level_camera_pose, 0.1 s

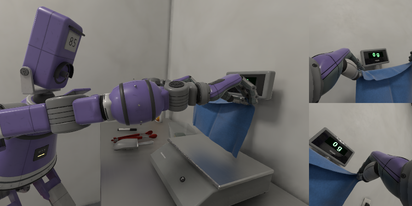R 282 54 421, 86 50 6, 50 -87 3, 0, tips 14 41 125, 18 51 126, 3 48 125, -12 47 122. L 208 57 649, 77 53 -37, -62 75 -23, 0, tips 15 -43 123, 22 -54 126, 4 -51 124, -13 -47 122. Camera 1290, 1 17 98, 100 -4 0
R571513355586550506550413503000t500500500i500500500m500500500r500500500 L552514412577553463438575477000t500500500i500500500m500500500r500500500

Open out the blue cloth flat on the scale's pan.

R571513355586550505550413503000t503523490i501483493m502494496r500501500 Lt502483493i498515494m500504499
